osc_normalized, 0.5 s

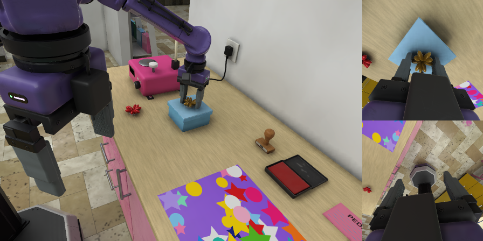R 588 -85 299, 0 0 -100, 0 -100 0, 94. L 611 423 81, 0 0 -100, 98 -20 0, 49. Camera 759 -252 517, -20 77 -60, 95 30 7

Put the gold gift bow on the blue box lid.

[0.000, 0.000, 0.000, 0.000, 0.000, 0.000, -1.00, -0.005, -0.001, -0.006, 0.001, -0.004, -0.014, -0.50]
